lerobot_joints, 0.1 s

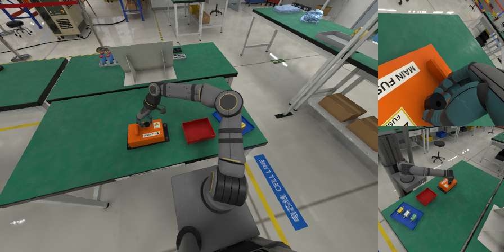R joints 26 59 75 87 -27 55 -58, 458 262 77, 1 -1 -100, -16 99 -1, 24, tips 14 21 105, 17 57 105, 3 58 105. Torso joints 460. Base. Head -14 54. Camera 11 140 622, 57 -14 -81, -24 -97 0
{"j1.pos": 25.9, "j2.pos": 58.9, "j3.pos": 75.0, "j4.pos": 87.0, "j5.pos": -26.9, "j6.pos": 55.3, "j7.pos": -58.2, "grip.pos": 29, "thumb_x.pos": 14.1, "thumb_y.pos": 21.3, "thumb_z.pos": 104.7, "index_x.pos": 17.5, "index_y.pos": 57.2, "index_z.pos": 105.0, "middle_x.pos": 2.5, "middle_y.pos": 57.8, "middle_z.pos": 104.7, "t1.pos": 460.0, "forward.pos": 0.0, "left.pos": 0.0, "turn_left.pos": 0.0, "pan.pos": -14.1, "tilt.pos": 54.4}

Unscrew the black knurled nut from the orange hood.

{"j1.pos": 13.9, "j2.pos": 68.7, "j3.pos": 76.3, "j4.pos": 66.3, "j5.pos": -28.6, "j6.pos": 81.4, "j7.pos": -84.0, "grip.pos": 11, "thumb_x.pos": 13.1, "thumb_y.pos": 48.3, "thumb_z.pos": 93.7, "index_x.pos": 16.8, "index_y.pos": 40.1, "index_z.pos": 99.3, "middle_x.pos": 3.4, "middle_y.pos": 49.5, "middle_z.pos": 101.9, "t1.pos": 460.3, "forward.pos": 0.1, "left.pos": 0.2, "turn_left.pos": 0.0, "pan.pos": -14.0, "tilt.pos": 54.3}
